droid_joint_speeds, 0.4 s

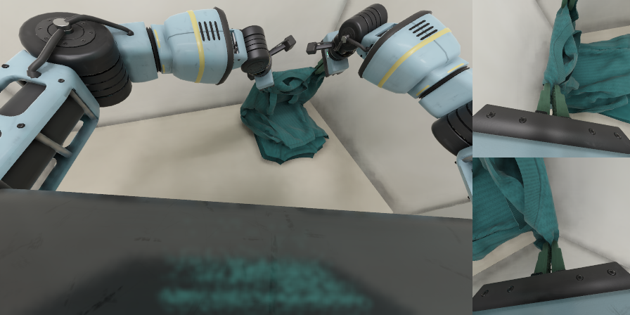R joints 103 30 -77 61 -118 64 -73, 748 -262 1055, 61 1 -79, 76 28 59, 4. L joints 116 4 -105 68 66 -45 -1, 677 -71 1055, 65 -32 -69, -76 -27 -59, 6. Torso joints 471. Base. Camera 139 5 1375, 53 4 -85, 7 -100 0

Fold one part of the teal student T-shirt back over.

[0.07, 0.01, 0.12, 0.07, -0.18, -0.36, 0.18, 1.00, 0.18, -0.02, -0.07, -0.07, -0.40, 0.14, 0.05, 0.95, -0.001, 0.000, 0.000, 0.000]
